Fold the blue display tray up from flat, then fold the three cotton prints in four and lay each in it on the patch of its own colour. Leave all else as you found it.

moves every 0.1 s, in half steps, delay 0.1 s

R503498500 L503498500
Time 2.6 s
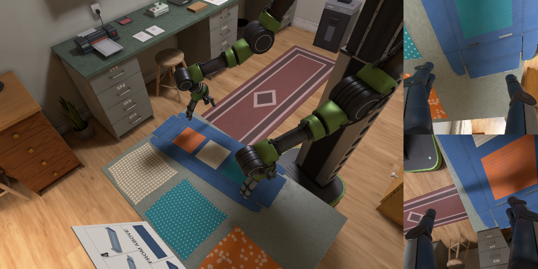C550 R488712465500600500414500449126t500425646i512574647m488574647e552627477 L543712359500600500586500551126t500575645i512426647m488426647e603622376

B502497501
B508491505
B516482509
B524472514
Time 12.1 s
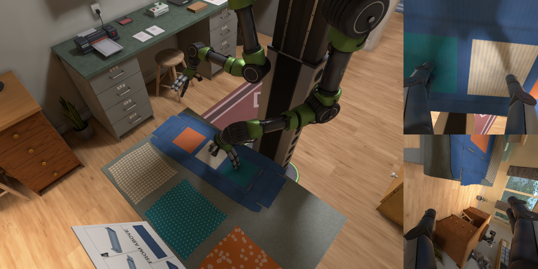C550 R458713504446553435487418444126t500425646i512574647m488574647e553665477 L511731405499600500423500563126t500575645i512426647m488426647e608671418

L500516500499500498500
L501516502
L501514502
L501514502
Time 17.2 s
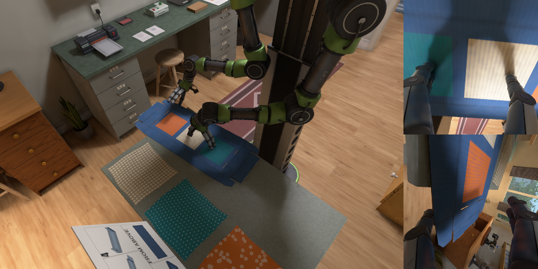C550 R451725494447556436486420442126t500423645i512574647m488574647e556666486 L485733435500600499423501563126t500575645i512426647m488426647e585670417

R491468489517500489500t500503501 L503506503m500503501
R490470488517500489500t500504502 Li500503500
R491476487513500491500t500505502 L505508503
R494482490509500492500t500505502 Li500502500
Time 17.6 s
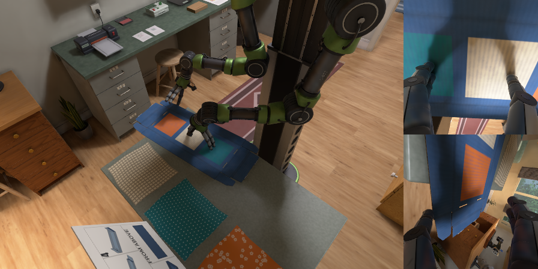C550 R450720493451565441480426435126t500423645i512574647m488574647e556666491 L485733435500600499422501563126t500577645i512427647m488427647e585670417

R496490493t500502501 Lt500498501
Rt500499500 Lm500502501
Lm500502500
Li500501501
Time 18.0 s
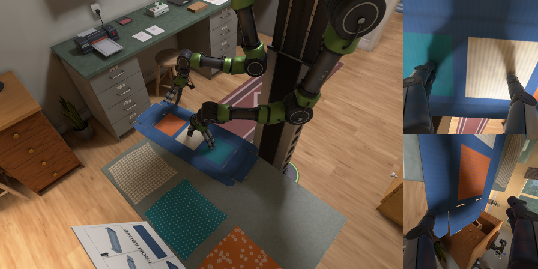C550 R449718491453568443478429433126t500426646i512574647m488574647e555667492 L485733435500600499422501563126t500576645i512427646m488427647e585670417

Lt500497501m500502500
hold
Lm500501501
hold
R504498502 Lt500497501
hold
Lm500502501
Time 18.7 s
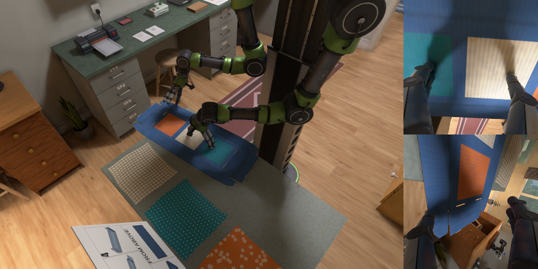C550 R449718491453568443478429433126t500425646i512574647m488574647e555667492 L485733435500600499422500563126t500576645i512426646m488426646e585670417

L506508500t500497502
hold
Li500502501
hold
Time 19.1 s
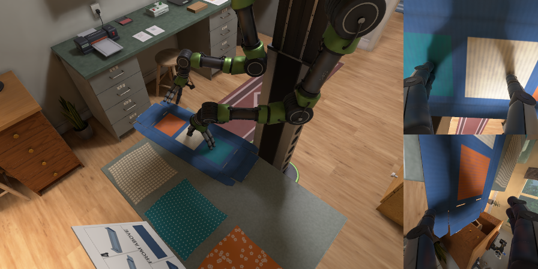C550 R449718492453568443478429433126t500425646i512574647m488574647e556667492 L485733435500600499422500563126t500576646i512426647m488426646e585670417

Rt500506502i500497501m500497501 Lt500496501m500502501
Rt500533510i500484506m500484506
Rt500566508i500462510m500462510
Rt500589493i500450509m500450509
Rt500585475i500454504m500454504
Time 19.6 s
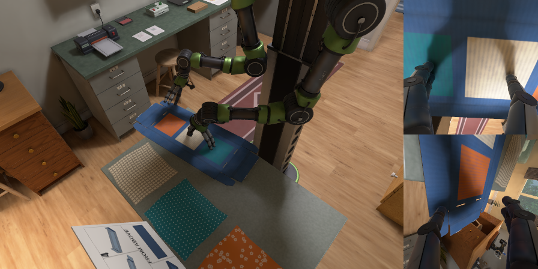C550 R449718492453568443478429433065t500469656i512551655m488551655e556667492 L485733436500600499422500563126t500575645i512426647m488426646e585670417

Rt500554475
Lt500496502
Rt500511492i500488498m500488498
Rt500506495i500480491m500480491
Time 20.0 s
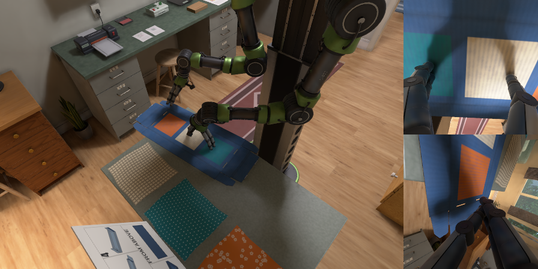C550 R449718492453568443478429433000t500523643i512526658m488526658e556667492 L485733436500600499422500563126t500575645i512426647m488426646e585670417

Rt500493500i500478475m500478475
Rt500485501i500485458m500485458 Lm500502502
Rt500481502i500494457m500494457 Li500503501
Rt500483503i500501471m500501471 Lm500503501
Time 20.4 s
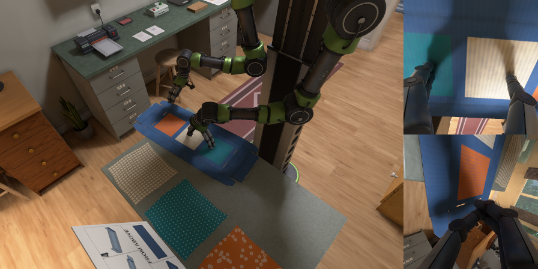C550 R449718492453568443478429433000t500520639i512508631m488508631e556667492 L485733436500600499422500563126t500575645i512426647m488426647e585670417

Rt500482508i500502486m500502486
R502500499t500481512i500500491m500500491
Rt500481513i500501493m500501493
hold
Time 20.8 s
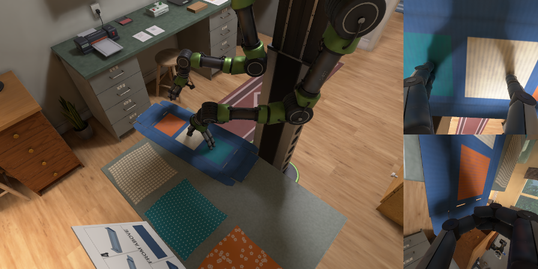C550 R449718491453568443478429433000t500526626i512514619m488514619e556667492 L485733435500600499422500563126t500575645i512426647m488426647e585670417

Rt500480514
Rt500479515i500501494m500501494
Ri500501494m500501494 Lt500496502
Rt500478516
Rt500477514i500495503m500495503
Rt500478514i500501505m500501505 Li500502501
Rt500478514i500511507m500511507
Rt500477514i500513507m500513507
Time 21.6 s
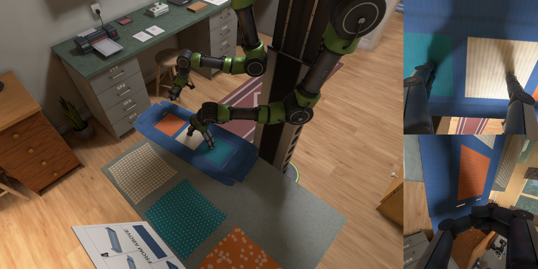C550 R449718491453568443478429433000t500519629i512511624m488511624e556667492 L485733435500600499422500563126t500575646i512426647m488426647e585670417

Ri500513507m500513507
Ri500512507m500512507
Ri500513507m500513507
Ri500513507m500513507
Ri500514507m500514507
Rt500480512i500514507m500514507
hold
Ri500515507m500515507 Lt500496501
hold
Ri500515507m500515507
hold
Ri500515507m500515507
hold
Ri500516507m500516507
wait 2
Ri500516507m500516507
Lt500495502
hold
Ri500516507m500516507
Rt500486508i500502505m500502505
Rt500478512i500503505m500503505
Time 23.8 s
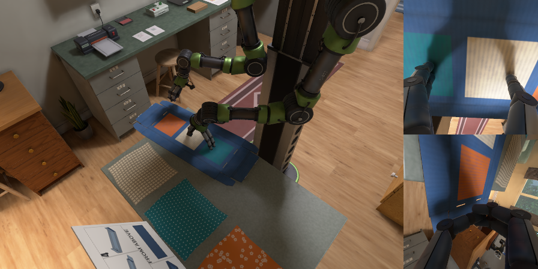C550 R449718491453568443478429433000t500517631i512510628m488510628e556667492 L485733436500600499422500563126t500575645i512426647m488426647e585670417

Rt500479511i500517507m500517507
Rt500479510i500517508m500517508
Rt500479510
Ri500518507m500518507 Li500503501
Rt500478510
hold
Rt500478511 Lt500495503
Rt500478511
Rt500477511
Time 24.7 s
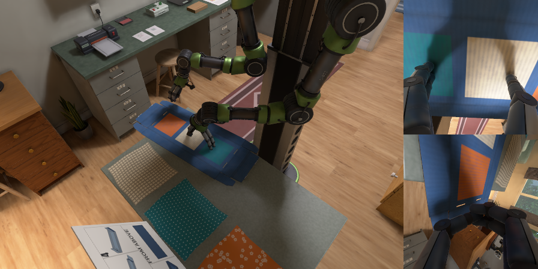C550 R449718491453568443478429433000t500513633i512507630m488507630e556667492 L485733436500600499422500563126t500575646i512426647m488426647e585670417

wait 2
Rt500475512
Rt500466516i500529514m500529514 Lt500496501m500503500
Rt500444520i500548519m500548519
Rt500421515i500557517m500557517 Li500502501
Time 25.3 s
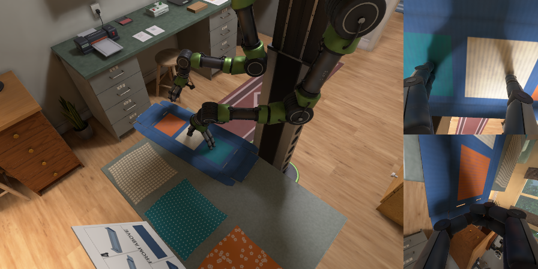C550 R449718491453568443478429433000t500502640i512516637m488516637e556667492 L485733435499600499422500563126t500575646i512426647m488426646e585670417

Rt500441500i500543504m500543504 Lm500503501
Rt500462493
Ri500514498m500514498 Lm500503502
hold
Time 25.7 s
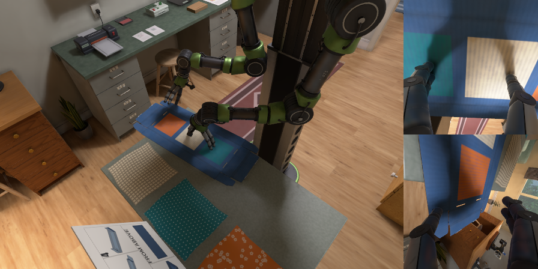C550 R449718491453568443478429433123t500429647i512569648m488569648e556667492 L485733436499600499422500563126t500575645i512426647m488426646e585670417

hold
Rt500503499i500500499m500500499
Rt500513503
Rt500533507
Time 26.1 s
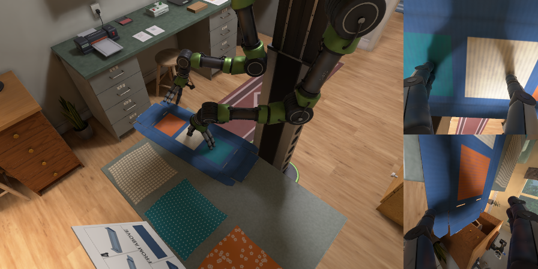C550 R449718491453568443478429433124t500433647i512574647m488574647e556667492 L485733436500600499422500563126t500575646i512426647m488426646e585670417

Rt500533505
Rt500533502 Li500503501
Rt500533497
Rt500532493
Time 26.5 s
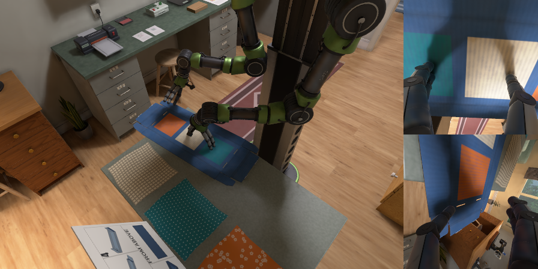C550 R449718491453568443478429433087t500470651i512574646m488574646e556667492 L485733436500600499422500563126t500575646i512426647m488426646e585670417

Rt500528491
hold
hold
L506512500m500503502
